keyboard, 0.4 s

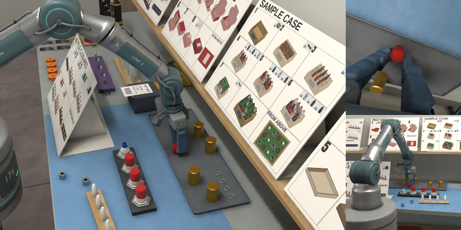R 34 851 1136, 12 99 5, -35 0 94, 31. Base. Camera 881, 1 54 84, 100 -2 0

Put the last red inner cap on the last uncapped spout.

> x31
